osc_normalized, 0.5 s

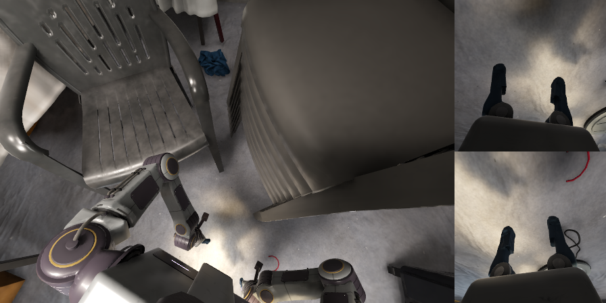R 24 -172 165, -1 -4 -100, 36 -93 3, 52. L 100 99 185, 10 -14 -98, -36 -93 10, 72. Base. Camera 210 25 1025, 32 16 -93, 44 -90 0

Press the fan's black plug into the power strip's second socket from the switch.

[-0.465, -0.447, -0.269, -0.029, 0.315, -0.457, -0.44, 0.000, 0.000, 0.000, 0.000, 0.000, 0.000, -1.00, 0.000, 0.000, 0.000]
